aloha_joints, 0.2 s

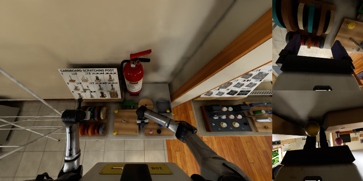R joints 20 15 -73 76 61 -96 52, 207 -57 0, -68 -6 -73, 10 -100 0, 14. L joints -19 16 12 131 20 -105 2, 287 347 189, 14 1 -99, 1 -100 0, 94. Torso joints 498. Base. Head 0 69. Camera 216 0 873, 36 0 -93, 0 -100 0
[-0.330, 0.274, 0.215, 2.281, 0.345, -1.838, 0.033, 1.00, 0.354, 0.263, -1.272, 1.331, 1.058, -1.667, 0.915, 0.15, 0.498, 0.000, 0.000, 0.000, 0.001, 1.201]

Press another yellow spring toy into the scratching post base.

[-0.330, 0.274, 0.215, 2.281, 0.345, -1.838, 0.033, 1.00, 0.354, 0.260, -1.273, 1.325, 1.057, -1.665, 0.912, 0.15, 0.498, 0.000, 0.000, 0.000, 0.002, 1.201]
